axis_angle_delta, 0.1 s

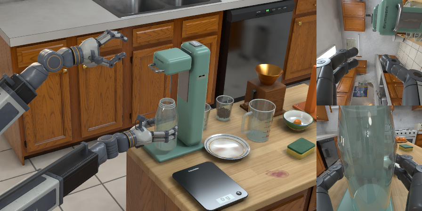R 801 134 998, 99 10 0, 10 -99 0, 74, tips 0 -48 145, 12 43 146, -12 43 147. L 666 221 1291, 100 0 0, 0 0 -100, 39, tips 0 29 145, 12 -27 147, -12 -27 147. Camera -49 -1140 1930, 47 74 -49, 85 -52 4

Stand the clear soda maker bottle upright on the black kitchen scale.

right position: -0.7 -1.3 0.0; rotation: -0.02 0.03 -1.00 1.5; gripper: 5.9; thumb: 0.0 2.2 -0.2; index: 0.0 -1.8 -0.2; middle: 0.0 -1.8 -0.2
left position: 0.0 0.0 0.0; gripper: 4.0; thumb: 0.0 0.0 0.0; index: 0.0 -0.1 0.0; middle: 0.0 -0.1 0.0
